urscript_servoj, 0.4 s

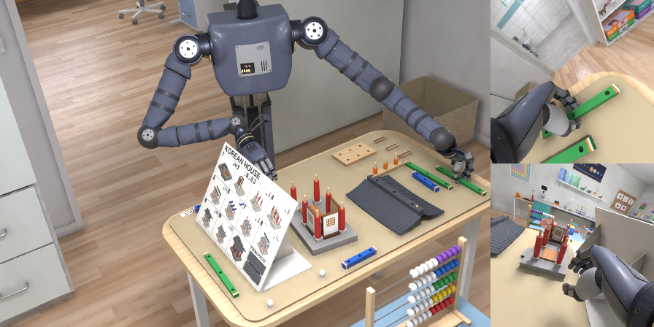R joints 29 36 -80 128 -21 -70 93, 403 -10 120, 30 36 -88, 94 4 34, 31, tips 15 24 124, 21 70 125, 4 70 125, -12 71 122, -27 73 109. L joints 29 44 -16 51 10 -86 100, 466 655 23, 0 0 -100, 38 -92 0, 16, tips 15 -29 124, 24 -59 125, 7 -60 125, -10 -40 66, -21 -39 60. Torso joints 741. Base. Camera 2047 -252 1263, -83 8 -55, 15 98 -9
servoj([0.5034, 0.6364, -1.4045, 2.2323, -0.3680, -1.2202, 1.6273]) # right
rq_move(172) # right
set_thumb([0.015, 0.024, 0.124]) # right
set_index([0.021, 0.070, 0.125]) # right
set_middle([0.004, 0.070, 0.125]) # right
set_ring([-0.012, 0.071, 0.122]) # right
set_little([-0.027, 0.073, 0.109]) # right
servoj([0.5139, 0.7720, -0.2870, 0.8880, 0.1759, -1.4981, 1.7502]) # left
rq_move(213) # left
set_thumb([0.015, -0.029, 0.124]) # left
set_index([0.024, -0.059, 0.125]) # left
set_middle([0.007, -0.060, 0.125]) # left
set_ring([-0.010, -0.040, 0.066]) # left
set_little([-0.021, -0.039, 0.060]) # left
set_torso([0.741])
set_base([0.000, 0.000, 0.0000])

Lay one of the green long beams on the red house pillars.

set_index([0.021, 0.069, 0.126]) # right
servoj([0.4983, 0.7980, -0.2851, 0.9477, 0.1995, -1.5418, 1.7509]) # left
rq_move(255) # left
set_thumb([0.016, -0.043, 0.120]) # left
set_index([0.022, -0.054, 0.123]) # left
set_middle([0.006, -0.052, 0.122]) # left
set_ring([-0.010, -0.040, 0.061]) # left
set_little([-0.020, -0.040, 0.056]) # left
set_base([0.000, 0.000, 0.0004])
